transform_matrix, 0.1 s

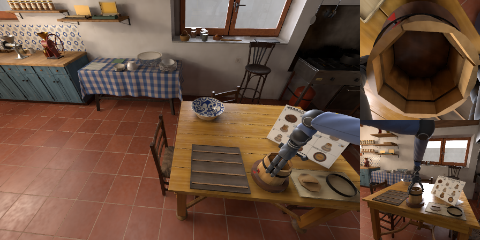R 805 -353 941, 0 2 -100, -86 50 1, 150, tips 0 -87 177, 15 86 178, -15 85 178. Base. Camera 137 22 1737, 70 27 -66, 35 -94 -1
matrix: -0.504 -0.864 -0.002 0.805 -0.864 0.504 0.020 -0.353 -0.016 0.012 -1.000 0.941; gripper: 0.150; thumb: 0.000 -0.087 0.177; index: 0.015 0.086 0.178; middle: -0.015 0.085 0.178
base: 0.000 0.000 0.000

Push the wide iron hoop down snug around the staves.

matrix: -0.505 -0.863 -0.001 0.805 -0.863 0.505 0.018 -0.353 -0.015 0.010 -1.000 0.940; gripper: 0.145; thumb: 0.000 -0.088 0.177; index: 0.015 0.086 0.179; middle: -0.015 0.085 0.179
